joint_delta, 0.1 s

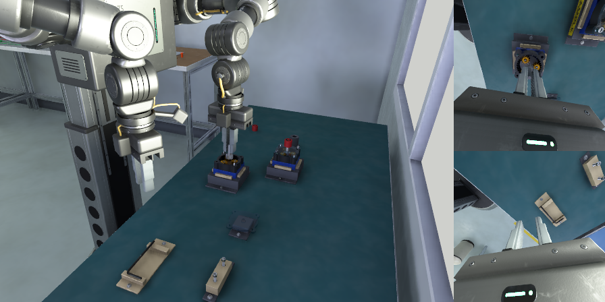R joints 113 49 -123 122 -69 4 93, 440 -339 146, 0 0 -100, 92 -38 0, 26. L joints 98 -8 -109 86 -70 9 -85, 475 -46 105, 0 0 -100, 100 0 0, 9. Torso joints 787. Base. Camera 864 -739 515, -44 77 -47, 86 50 1

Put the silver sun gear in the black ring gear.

L496498495498505498484491 B500500500
